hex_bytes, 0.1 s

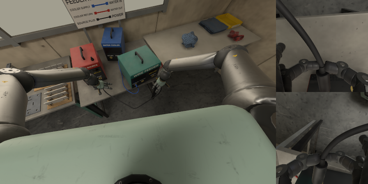R 217 769 455, 9 98 20, -76 19 -62, 4, tips 0 -12 126, 23 78 145, 0 9 130, -23 78 145. L -336 776 420, -1 98 22, -97 4 -25, 4, tips 0 13 127, 23 -78 145, 0 -9 129, -23 -83 143. Base. Camera 845, 0 90 44, 100 0 0

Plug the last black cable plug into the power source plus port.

7C480B87B8068247FBFFF8008008008008008008008008008008008007C181587580681780BFFF800800800800800800800800800800800800800800800
